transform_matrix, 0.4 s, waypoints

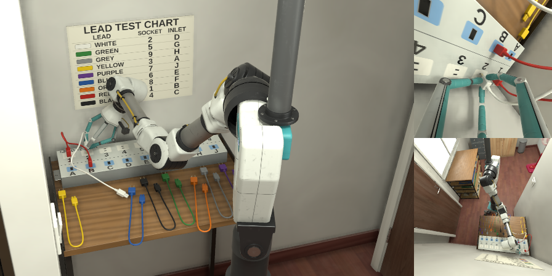R 554 -654 899, 59 4 -81, 77 25 58, 15, tips 0 -7 195, 15 6 197, -17 6 198. Base. Camera 132 1085 2116, 0 -83 -56, -100 -2 3
matrix: -0.225 0.774 0.591 0.554 0.967 0.250 0.040 -0.654 -0.117 0.581 -0.805 0.899; gripper: 0.015; thumb: 0.000 -0.007 0.195; index: 0.015 0.006 0.197; middle: -0.017 0.006 0.198
base: 0.000 0.000 0.000

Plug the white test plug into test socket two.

matrix: -0.217 0.771 0.599 0.552 0.969 0.244 0.037 -0.654 -0.117 0.589 -0.800 0.895; gripper: 0.000; thumb: 0.000 -0.003 0.193; index: -0.007 -0.001 0.190; middle: 0.006 -0.001 0.190
